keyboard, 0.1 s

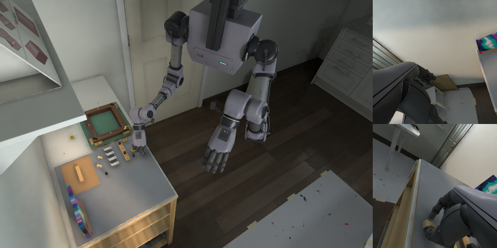R -163 1114 797, 1 100 -6, 15 -6 -99, 9, tips 15 30 124, 22 64 126, 5 43 74, -11 40 66, -27 38 59. L 153 706 499, 0 100 0, 47 0 88, 96, tips 15 12 123, 26 -105 124, 5 -106 125, -16 -106 122, -40 -102 103. Base. Camera 1142, 6 73 68, 100 -8 0

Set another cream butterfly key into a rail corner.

R> x6 thumb 0 4 0 index -1 -4 0
